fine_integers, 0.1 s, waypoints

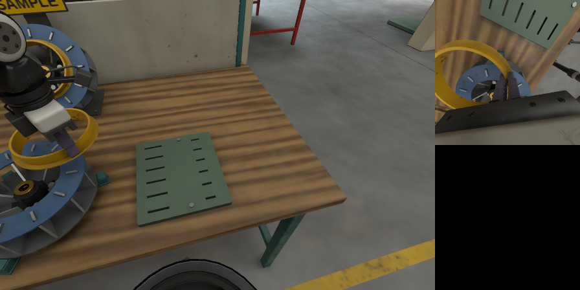R 612 197 168, 1 0 -100, -80 -60 -1, 5. Base. Camera 247 -20 500, 66 -18 -73, -26 -97 0
61195,19688,16783,-28060,14088,-137,482,0,0,0

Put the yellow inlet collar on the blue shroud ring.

58106,23619,16783,-28381,13180,-242,0,33,-18,1
